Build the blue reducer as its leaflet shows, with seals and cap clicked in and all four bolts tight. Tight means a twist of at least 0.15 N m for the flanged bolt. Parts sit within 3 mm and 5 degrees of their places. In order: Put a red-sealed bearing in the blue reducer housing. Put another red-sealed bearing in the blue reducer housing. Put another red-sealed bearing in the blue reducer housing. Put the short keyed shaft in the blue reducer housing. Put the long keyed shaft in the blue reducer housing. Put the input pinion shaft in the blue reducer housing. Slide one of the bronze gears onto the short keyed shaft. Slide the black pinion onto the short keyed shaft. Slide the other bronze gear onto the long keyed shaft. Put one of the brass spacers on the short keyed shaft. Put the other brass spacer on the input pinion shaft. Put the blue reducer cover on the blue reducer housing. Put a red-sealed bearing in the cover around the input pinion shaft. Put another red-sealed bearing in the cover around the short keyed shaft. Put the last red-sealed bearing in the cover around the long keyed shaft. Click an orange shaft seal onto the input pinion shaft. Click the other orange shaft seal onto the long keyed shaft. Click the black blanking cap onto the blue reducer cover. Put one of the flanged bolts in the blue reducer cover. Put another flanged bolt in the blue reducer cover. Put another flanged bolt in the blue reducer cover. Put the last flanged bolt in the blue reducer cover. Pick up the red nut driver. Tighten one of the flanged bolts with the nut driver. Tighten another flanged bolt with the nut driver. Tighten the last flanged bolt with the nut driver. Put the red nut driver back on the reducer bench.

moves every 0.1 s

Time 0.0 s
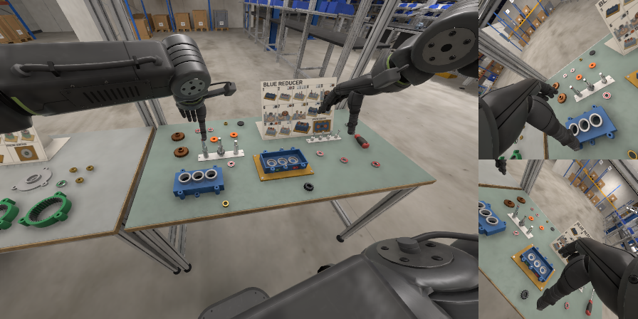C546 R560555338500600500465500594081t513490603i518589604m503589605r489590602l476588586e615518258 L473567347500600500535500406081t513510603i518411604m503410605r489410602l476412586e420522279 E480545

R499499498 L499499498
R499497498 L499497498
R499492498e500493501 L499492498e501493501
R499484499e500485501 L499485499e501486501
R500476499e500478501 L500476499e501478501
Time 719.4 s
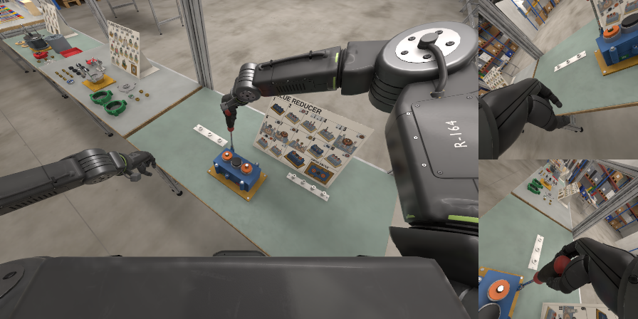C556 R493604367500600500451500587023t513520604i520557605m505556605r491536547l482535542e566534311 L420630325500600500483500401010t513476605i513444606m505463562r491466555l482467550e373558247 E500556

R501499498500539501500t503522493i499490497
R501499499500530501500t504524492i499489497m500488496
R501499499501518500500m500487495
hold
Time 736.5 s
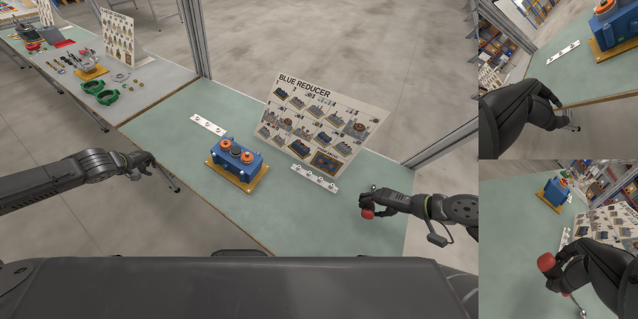C556 R606635290500600500433500574029t512517605i519559606m506560605r492535549l482535544e621569205 L420630326500600500483500401010t513476605i513444606m505463562r491466555l482467550e372559248 E500556

R486545487 L500500499
R491536491
R495529494
R497523496
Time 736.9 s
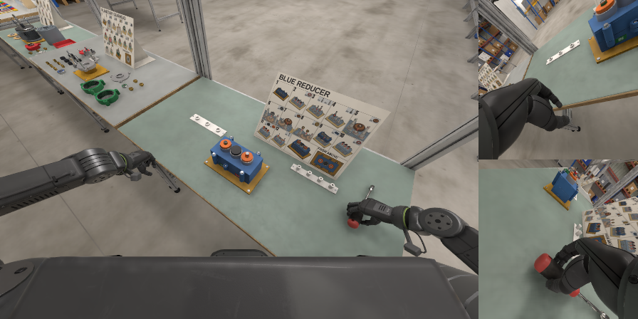C556 R603647287500600500433500574029t512517605i519559606m506560605r492535549l482535544e621571205 L420630326500600500483500401010t513476605i513444606m505463562r491466555l482467550e372559248 E500556

R498519497t501506499i500496499
R499512498t500502500i500499500m500499500
Rt500499500i500501500m500501500
R500503499t500499500i500502500m500502500
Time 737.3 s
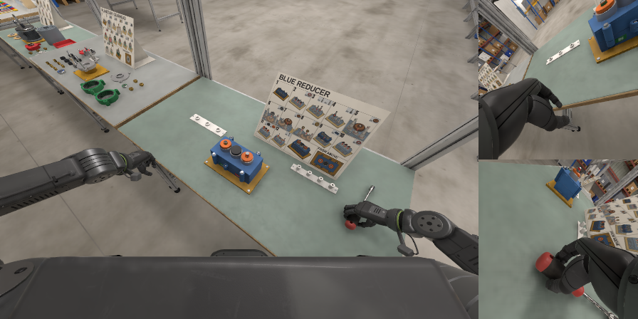C556 R603651287500600500433500574030t511516605i519559606m506560605r492535549l482535544e621572207 L420630326500600500483500401010t513476605i513444606m505463562r491466555l482467550e372559248 E500556

Rt500498500i500503500m500503500
Rt500497500i500503500m500503500
Rt500496500i500504500m500504500
Rm500502500
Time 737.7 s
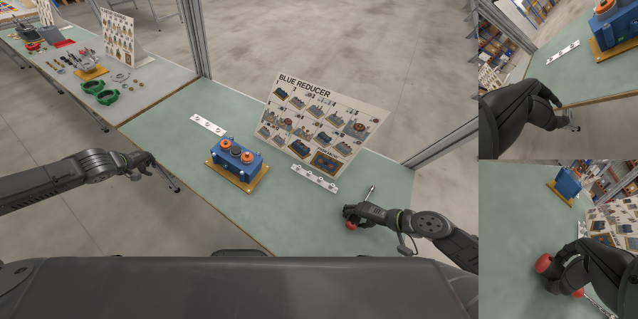C556 R603652287500600500432500574038t511513605i520563606m506564605r492535549l482535544e621572207 L420630326500600500483500401010t513476605i513444606m505463562r491466555l482467550e372559248 E500556

Rm500501500
hold
Rt501501500i500501500r500500502l500500501
Rr500498503
Rt501499500i500503500m500503500r500498503l501498503
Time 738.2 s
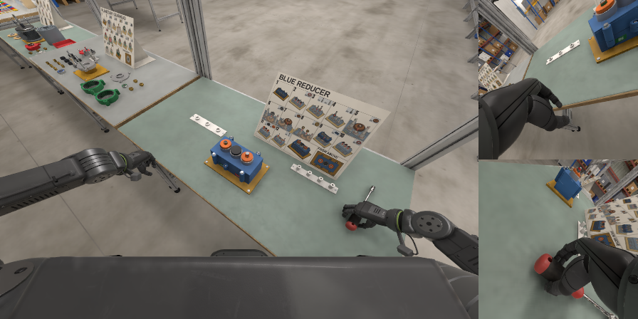C556 R603652287500600500432500574040t512512605i520565606m506565605r492534552l482534545e621572207 L420630326500600500483500401010t513476605i513444606m505463562r491466555l482467550e372559248 E500556

R500499500r500499503
Rl500499503
hold
R500499499r500500501
R500497499l500500501
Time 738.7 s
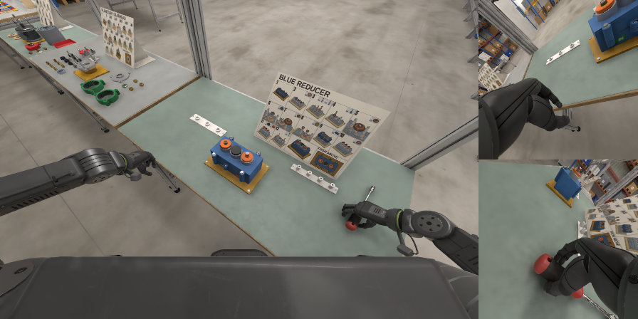C556 R603651287500600500432500574044t512511605i520567606m506567605r492533554l482533549e621572207 L420630326500600500483500401010t513476605i513444606m505463562r491466555l482467550e372559248 E500556

R500496499r500501501l500500501
R500496499
hold
hold
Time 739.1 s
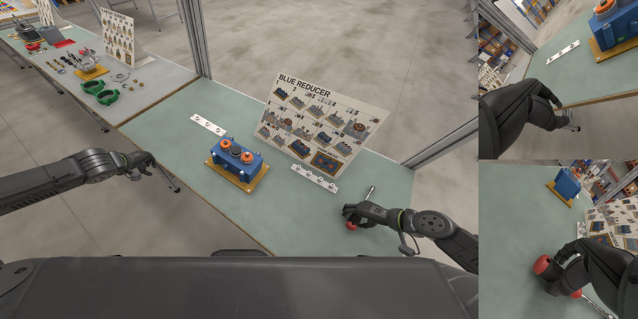C556 R603650287500600500432500574044t512511605i520567606m506567605r492534555l482533550e621572206 L420630326500600500483500401010t513476605i513444606m505463562r491466555l482467550e372559248 E500556

hold
hold
hold
R500500500
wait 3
R500487499
R500472499e496495489
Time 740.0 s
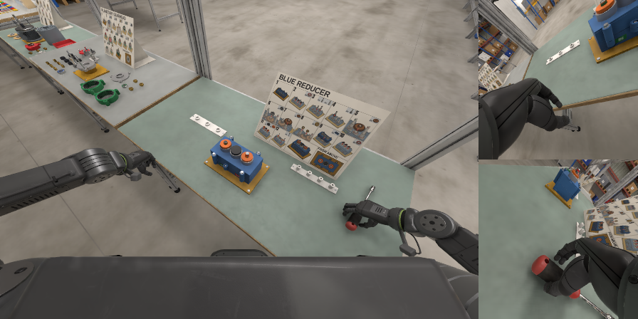C556 R603649287500600500432500574044t512511605i520567606m506567605r492534555l482533550e621572206 L420630326500600500483500401010t513476605i513444606m505463562r491466555l482467550e372559247 E500556

R500455494e492491480
R500445489e489488474
R500444483e486488471
R499450481e485489472
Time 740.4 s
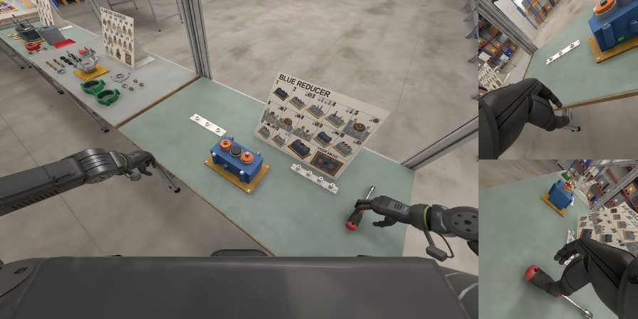C556 R603634284500600500433500574044t512511605i520567606m506567605r492534555l482533550e618568199 L420630326500600500483500401010t513476605i513444606m505463562r491466555l482467550e372559248 E500556

R499462482e486493477
R500473486
R500485491
hold
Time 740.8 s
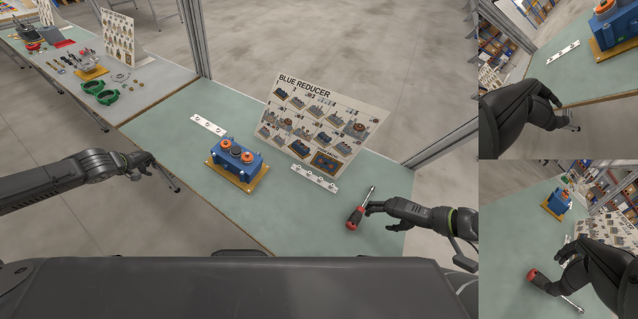C556 R603623280500600500433500574044t512511605i520567606m506567605r492534555l482533550e614566192 L420630326500600500483500401010t513476605i513444606m505463562r491466555l482467550e372559248 E500556

hold
hold
hold
hold
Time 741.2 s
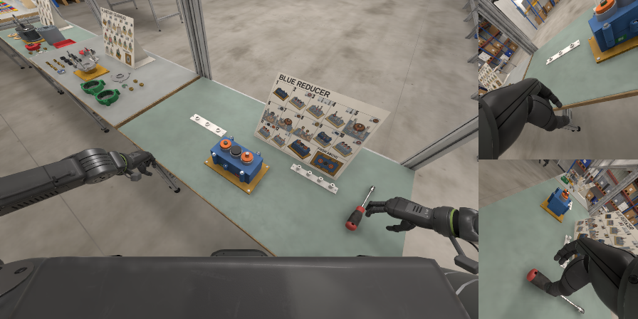C556 R603623279500600500433500574044t512511605i520567606m506567605r492534555l482533550e614566192 L420630326500600500483500401010t513476605i513444606m505463562r491466555l482467550e372559248 E500556

hold
hold
hold
hold
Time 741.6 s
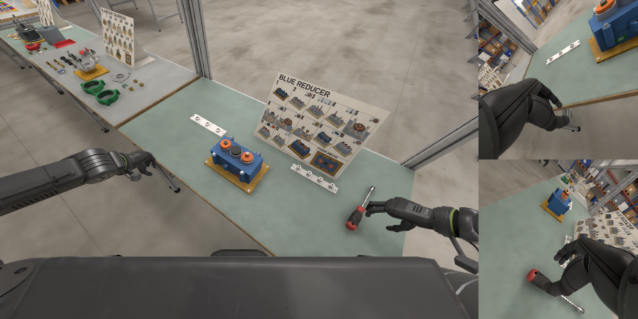C556 R603623279500600500432500574044t512511605i520567606m506567605r492534555l482533550e614566192 L420630326500600500483500401010t513476605i513444606m505463562r491466555l482467550e372559248 E500556

done
